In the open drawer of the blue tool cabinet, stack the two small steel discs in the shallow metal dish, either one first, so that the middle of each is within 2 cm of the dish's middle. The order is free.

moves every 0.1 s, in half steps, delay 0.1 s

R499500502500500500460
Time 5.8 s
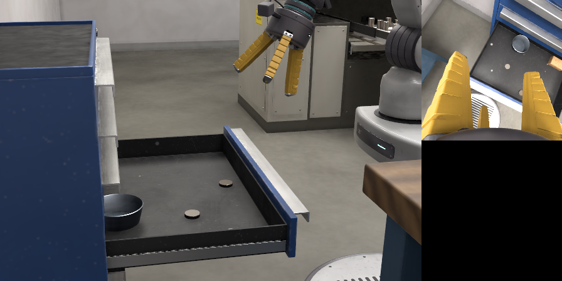C518 R529565524457588479423476560101e602471560

R488506504498500506460
R471514505496502514460
R452526508493502522500
R436538512495500530500
R426546517498498534460
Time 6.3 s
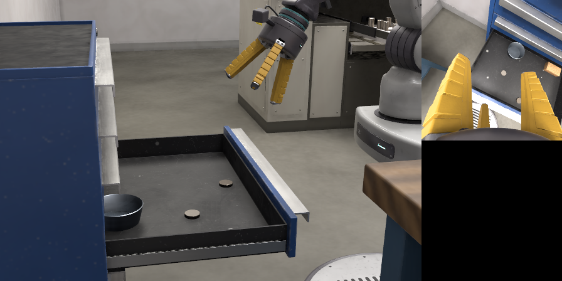C518 R519571525444579476428467561088e594473558

R417552519501496536500
R414558519506494532500
R417562519509494523500
R419564520515494514500
R422568519520492506500
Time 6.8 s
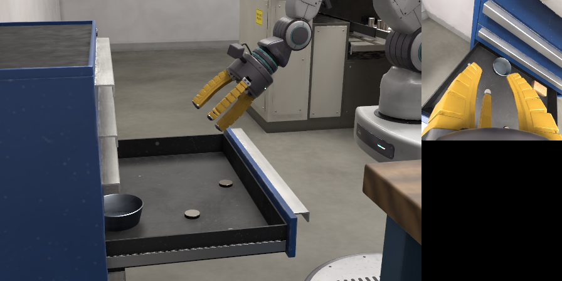C518 R497587529428565477435447554056e569487552

R424572519522490495500
R427574518524488484500
R433578517525486476500
R437580517526486469500
R444580514523486467500
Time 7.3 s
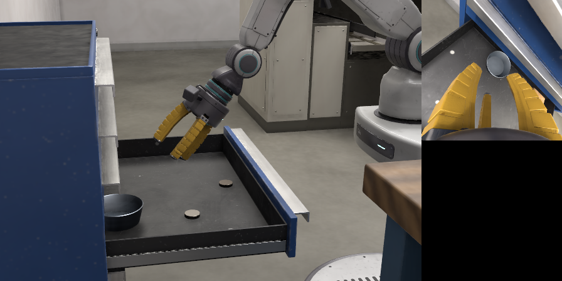C518 R478608533443581486421449534056e551505552

R453578511520486465500
R461574509517486466500
R471568508512488470500
R480562506510490473500
R486550503508492476500
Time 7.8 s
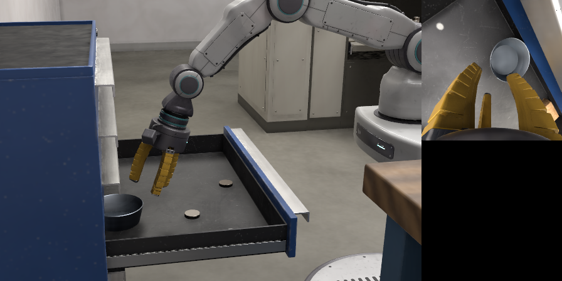C518 R468628535471596494405473517056e539532551

R493538500506494483500
R497520501503498492500
R499506502
R499498502500500500500
hold
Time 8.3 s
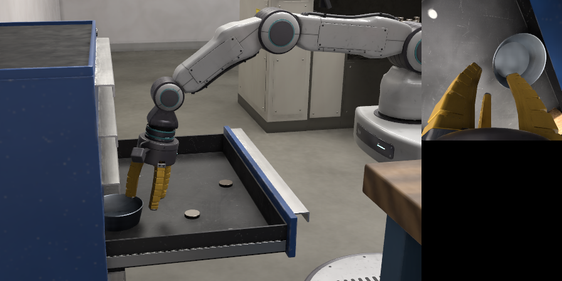C518 R467633535480598496403481514056e537542550

hold
R503518499
R504534498
R504536498
R504524500
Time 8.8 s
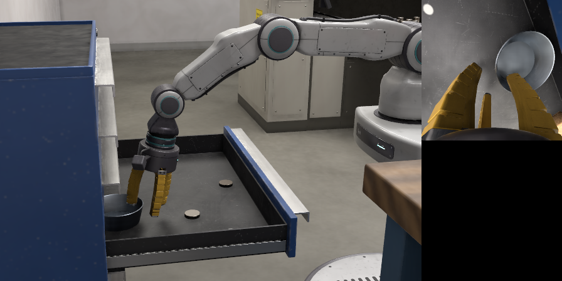C518 R468639535480598496403481514056e536547550

R511512502
R515502502
R518498505
R520498506
R520498506
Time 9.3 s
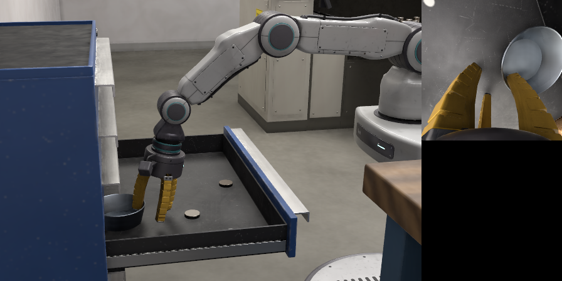C518 R472641535480598496403481514056e537543550

R517498503500498500500
R506496502
R496492500500500500500
R493482500
R493472500
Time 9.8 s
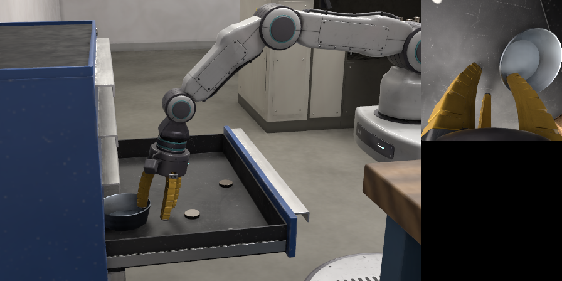C518 R473639535480598496403480513056e537540550

R496468500
R499472502
R502484501
hold
hold
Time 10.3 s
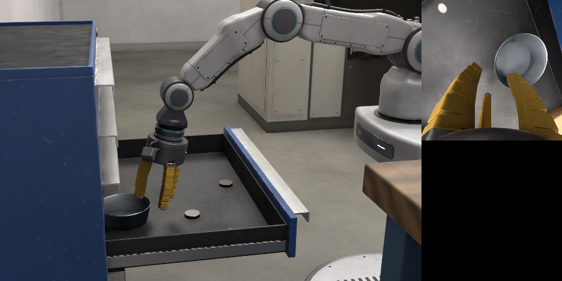C518 R472633535480598496403481513056e538536550

R508488503501496498500
R516478505503492495500
R530482509504490490500
R545498512505486489500
R554510515506482487500
